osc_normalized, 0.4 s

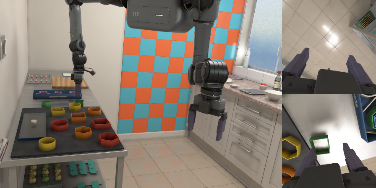R 50 -514 81, 1 0 -100, -70 -71 0, 67. L 274 421 190, 0 0 -100, 0 -100 0, 94. Base. Camera 1080 726 524, -78 -57 -26, -61 79 9

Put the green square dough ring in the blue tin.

[0.076, 0.152, -0.137, -0.004, 0.000, -0.041, -0.42, 0.000, 0.000, 0.000, 0.000, 0.000, 0.000, -1.00, 0.000, 0.000, 0.000]
